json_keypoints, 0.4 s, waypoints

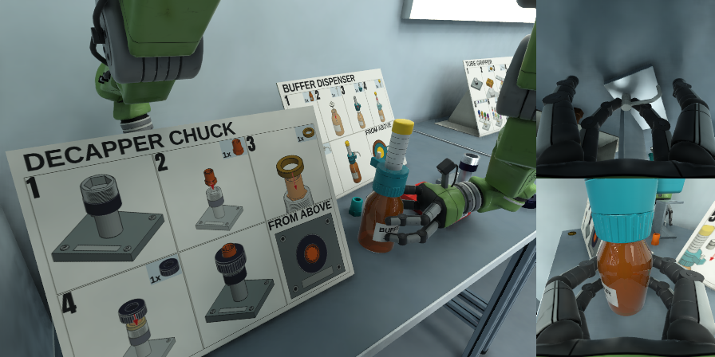R 246 -186 64, 45 87 -20, 89 -46 0, 61, tips 19 -39 147, 18 38 146, -18 38 146, -18 -39 146. L 596 123 31, -18 -13 -97, 59 -80 0, 126, tips 18 74 146, 18 -74 147, -18 -12 149, -18 15 150. Base. Camera -30 292 402, 71 -52 -46, -58 -81 3
{"right": {"points": [191.5, -289.8, 88.4, 209.9, -166.8, 64.2, 281.7, -204.4, 63.8], "thumb": [18.7, -39.1, 146.5], "index": [18.4, 38.0, 146.4], "middle": [-18.4, 38.2, 146.4], "ring": [-18.4, -38.9, 145.5]}, "left": {"points": [617.1, 139.4, 147.8, 639.1, 64.6, 31.0, 552.2, 182.0, 30.7], "thumb": [18.4, 74.0, 146.5], "index": [18.4, -74.1, 146.9], "middle": [-18.4, -11.6, 148.6], "ring": [-18.4, 14.6, 149.6]}, "base": [0.0, 0.0, 0.000]}

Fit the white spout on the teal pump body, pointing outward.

{"right": {"points": [191.4, -289.7, 88.7, 216.5, -170.2, 64.6, 275.0, -200.8, 64.3], "thumb": [18.8, -14.1, 140.5], "index": [17.4, 0.0, 134.4], "middle": [-19.4, 0.3, 134.4], "ring": [-19.4, -0.8, 134.5]}, "left": {"points": [616.4, 139.4, 153.4, 638.3, 64.4, 36.6, 551.5, 182.0, 36.3], "thumb": [18.4, 73.8, 146.5], "index": [18.4, -74.1, 147.0], "middle": [-18.4, 1.0, 144.0], "ring": [-18.4, 1.1, 144.9]}}
